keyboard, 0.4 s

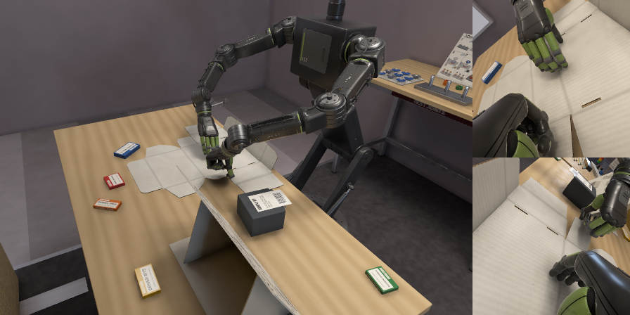R -82 713 1192, -2 100 -2, 35 -1 -94, 82, tips 18 -4 124, 21 93 125, 4 95 125, -12 95 122, -28 96 106. L -29 699 992, 3 100 -4, 66 -5 -75, 9, tips 15 -13 108, 20 -31 83, 6 -44 74, -10 -40 67, -21 -39 60. Base. Camera 729, 2 53 85, 100 -3 0

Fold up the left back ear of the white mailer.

R> x16 thumb -1 -1 0 index 0 0 1 middle -1 -1 0 L> a12 r29 w23 i6 j5 x2
